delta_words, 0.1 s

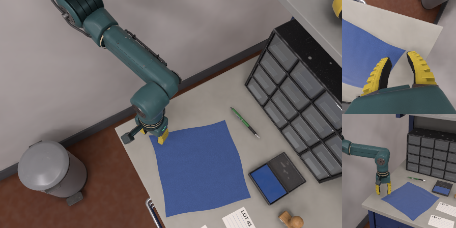R -49 811 277, 0 100 0, -85 0 53, 43. Camera 863, 1 92 39, 100 -1 0

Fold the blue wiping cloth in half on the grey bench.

R down 7 tipaway 0 close 1
